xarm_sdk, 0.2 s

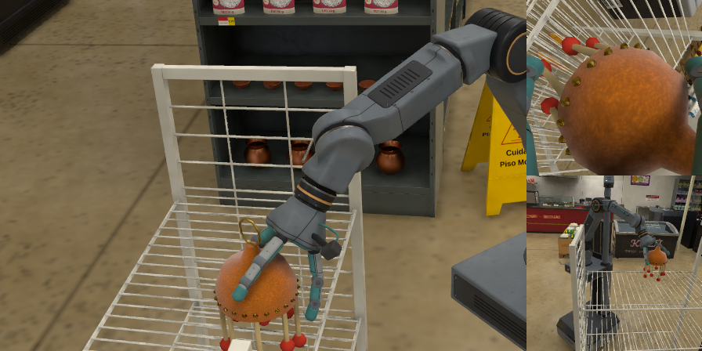R 63 671 114, 1 62 -79, 54 66 52, 142, tips 0 -82 147, 71 41 147, -71 41 147. Camera -867 1144 909, 77 -41 -50, -51 -85 -9
arm.set_servo_cartesian([62.7, 670.8, 114.4, 146.3, -18.9, 152.9])
arm.set_gripper_position(850)
arm.move_thumb(0.0, -81.7, 146.7)
arm.move_index(70.6, 40.7, 146.7)
arm.move_middle(-70.6, 40.7, 146.8)

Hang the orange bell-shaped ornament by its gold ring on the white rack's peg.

arm.set_servo_cartesian([62.5, 670.9, 114.4, 146.3, -18.9, 152.9])
arm.set_gripper_position(744)
arm.move_thumb(0.0, -69.7, 146.7)
arm.move_index(60.1, 34.4, 146.8)
arm.move_middle(-60.1, 34.4, 146.8)
